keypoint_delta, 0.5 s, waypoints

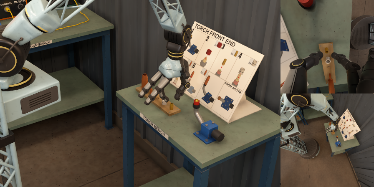R 137 945 1569, -4 100 -3, -91 -5 -40, 25, tips 0 -25 176, 30 125 157, 0 23 178, -30 125 157. Base. Camera 1880, 0 51 86, 100 -1 0

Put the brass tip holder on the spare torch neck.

R500528500496500499504500503t500500500i500500500m500500500r500500500 B500500500
